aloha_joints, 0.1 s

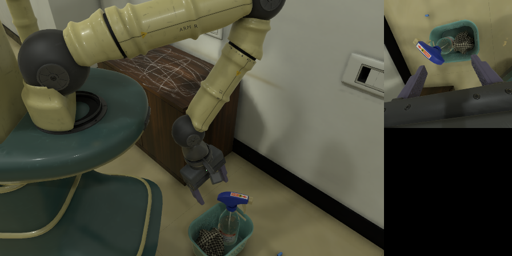R joints -18 71 -7 143 -5 -51 69, 357 53 338, 29 4 -96, -71 -65 -25, 83. Torso joints 329. Camera 312 -465 973, -2 78 -63, 100 2 0
[-0.308, 1.243, -0.115, 2.498, -0.089, -0.897, 1.203, 0.75, 0.329]

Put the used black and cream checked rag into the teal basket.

done
